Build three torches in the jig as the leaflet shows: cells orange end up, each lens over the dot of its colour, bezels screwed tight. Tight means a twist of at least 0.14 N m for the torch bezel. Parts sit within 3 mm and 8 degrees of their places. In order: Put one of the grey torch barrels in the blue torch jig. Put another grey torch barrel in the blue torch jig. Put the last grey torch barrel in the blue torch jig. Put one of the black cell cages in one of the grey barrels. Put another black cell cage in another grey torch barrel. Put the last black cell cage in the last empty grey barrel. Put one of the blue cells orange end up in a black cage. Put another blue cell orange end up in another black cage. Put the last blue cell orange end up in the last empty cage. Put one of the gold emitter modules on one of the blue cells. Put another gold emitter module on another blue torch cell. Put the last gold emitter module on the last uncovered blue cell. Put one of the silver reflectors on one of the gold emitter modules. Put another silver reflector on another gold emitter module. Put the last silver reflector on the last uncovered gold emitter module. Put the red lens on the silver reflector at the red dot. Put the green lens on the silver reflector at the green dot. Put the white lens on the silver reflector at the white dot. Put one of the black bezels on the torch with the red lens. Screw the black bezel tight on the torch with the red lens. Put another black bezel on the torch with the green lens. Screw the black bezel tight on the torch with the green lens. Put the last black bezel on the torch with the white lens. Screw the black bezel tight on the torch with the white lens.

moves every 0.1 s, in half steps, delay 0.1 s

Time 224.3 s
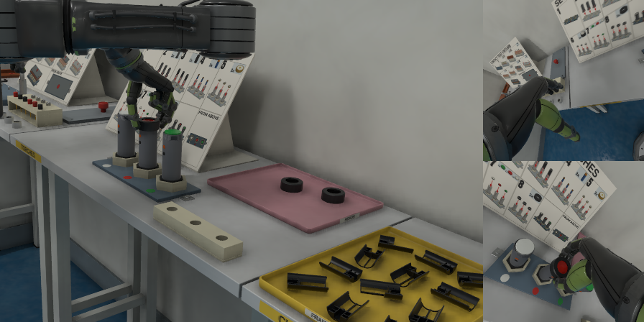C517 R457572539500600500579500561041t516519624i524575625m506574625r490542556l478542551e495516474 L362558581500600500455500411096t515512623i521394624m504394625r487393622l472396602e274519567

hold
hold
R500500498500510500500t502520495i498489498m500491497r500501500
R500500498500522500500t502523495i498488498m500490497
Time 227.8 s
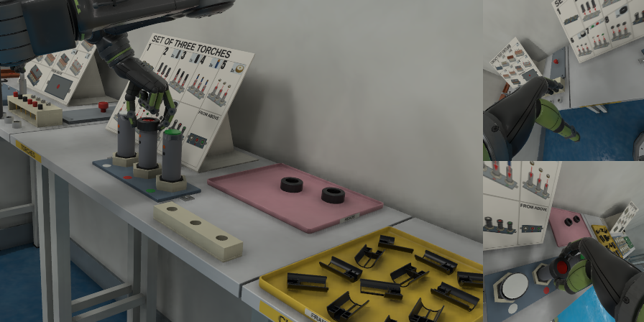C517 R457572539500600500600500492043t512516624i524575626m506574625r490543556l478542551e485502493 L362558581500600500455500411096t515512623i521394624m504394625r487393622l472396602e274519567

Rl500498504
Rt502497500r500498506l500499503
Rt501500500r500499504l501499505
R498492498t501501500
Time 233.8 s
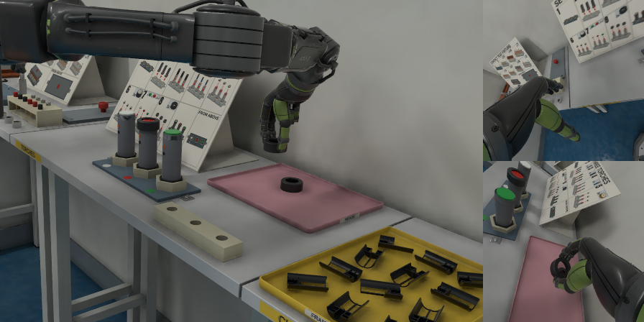C517 R517571521501600501457500590041t515519624i524575625m506575625r490541558l479541552e496517435 L362558581500600500455500411096t515512623i521394624m504394625r487393622l472396602e274519567

R396460499500448500500e500490506
R394460499498448502500
R394462499498446502500r499501499
R396468499500448502500
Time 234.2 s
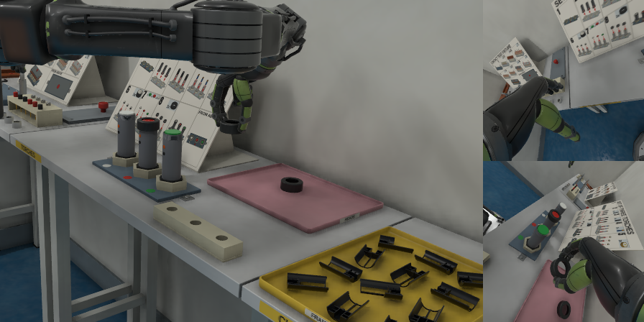C517 R495563521501600500425501566041t515519624i524575625m506575625r490541557l478541551e496515437 L362558581500600500455500411096t515512623i521394624m504394625r487393622l472396602e274519567

R398476499500454502500
R412494499500468502500
R432510500500480502500
R460522500
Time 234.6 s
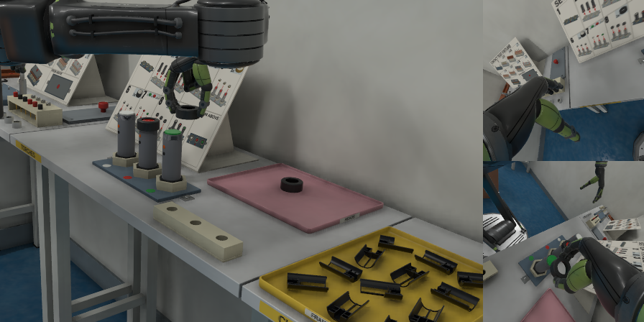C517 R473561522501600501408500540041t515519624i524575625m506575625r490542556l478542551e497514441 L362558581500600500455500411096t515512623i521394624m504394625r487393622l472396602e274519567

R482526499
R494516498500498500500
R498504498500498500500
hold
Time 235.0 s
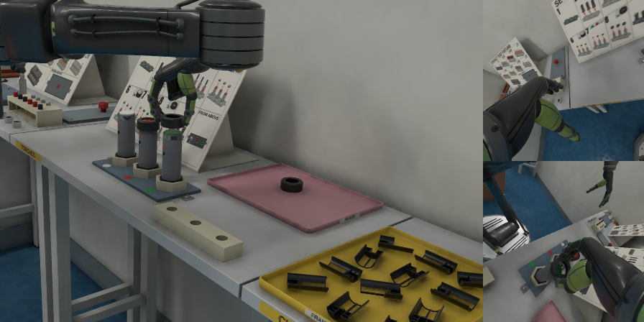C517 R471565522500600500408500538041t515519624i524575625m506575625r490542556l478542551e497515442 L362558581500600500455500411096t515512623i521394624m504394625r487393622l472396602e274519567

hold
hold
hold
R498496498
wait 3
R498502498
R500508496
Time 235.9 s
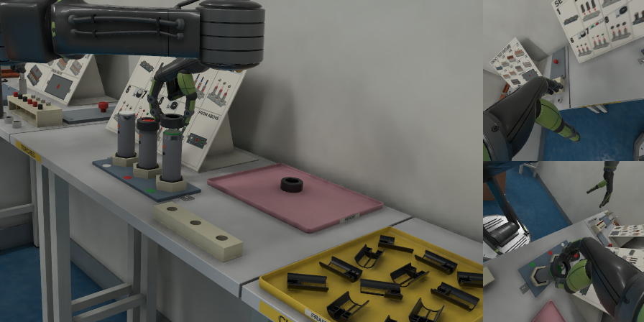C517 R471564522500600500408500538041t515519624i524575625m506575625r490542556l478542551e497515442 L362558581500600500455500411096t515512623i521394624m504394625r487393622l472396602e274519567

R500510496
R500508496
R498506498500500498500t503517496r500501499
R498504500
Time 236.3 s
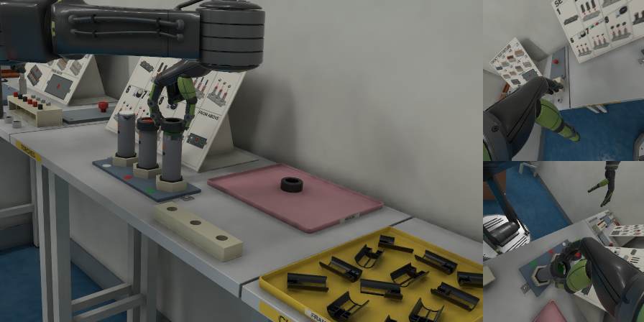C517 R471567522500600500408500538041t515519624i524575625m506575625r490542556l478542551e497516442 L362558581500600500455500411096t515512623i521394624m504394625r487393622l472396602e274519567

R498504500
R498504500
R498508498
R498510498
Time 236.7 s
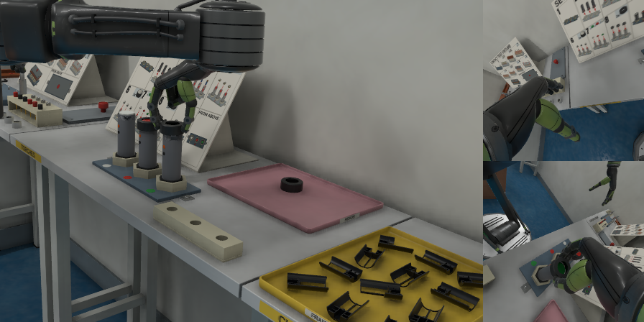C517 R471568522501600500408501538041t516520624i524575626m506575625r490543556l478542551e497516442 L362558581500600500455500411096t515512623i521394624m504394625r487393622l472396602e274519567

R500508498t500517497
hold
hold
R500496498
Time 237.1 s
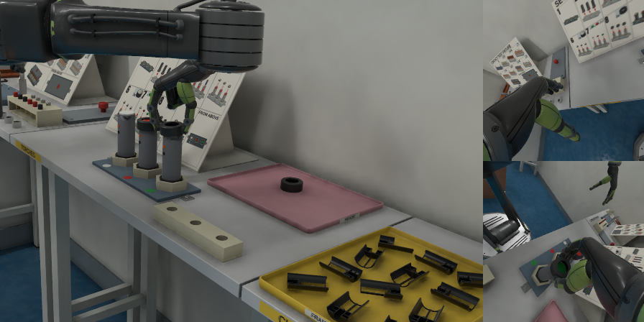C517 R471569522501600500408501538041t516520624i524575626m506575625r490543556l478542551e497516442 L362558581500600500455501411096t515512623i521394624m504394625r487393622l472396602e274519567

R498484498
R498476498
R498474498e498486500
R498484498e500490500
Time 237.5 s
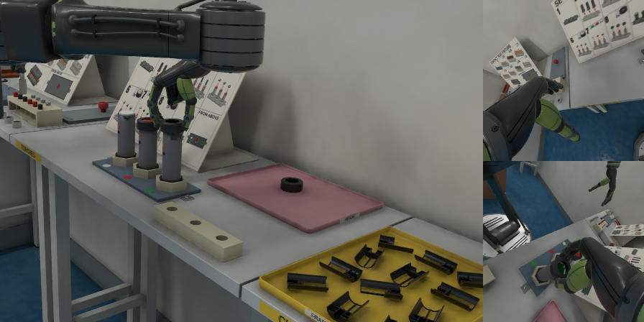C517 R471565522501600500408501538041t515519624i524575626m506575625r490543556l478542551e497514442 L362558581500600500455500411096t515512623i521394624m504394625r487393622l472396602e274519567

hold
hold
hold
R500502498498500502500
